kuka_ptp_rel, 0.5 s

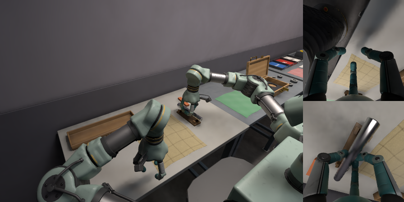R joints 98 38 -89 89 -123 118 102, 545 -218 40, 0 0 -100, 1 100 0, 13, tips 0 -23 146, 7 8 140, -5 9 141. L joints 91 40 -60 133 -125 145 97, 336 176 92, 0 0 -100, 53 85 -1, 44, tips 0 30 147, 26 -15 146, -26 -15 146. Torso joints 255. Base. Camera 47 394 618, 68 -48 -55, -56 -83 2

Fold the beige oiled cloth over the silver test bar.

R: PTP_REL {A1 0.41, A2 -0.17, A3 -0.06, A4 -0.31, A5 0.12, A6 0.33, A7 -0.29}
R: GRIP(0.0)
R: SET_index({index_x 2.0, index_y -0.5, index_z 1.2})
R: SET_middle({middle_x -2.3, middle_y -1.5, middle_z 1.0})
L: GRIP(44.0)
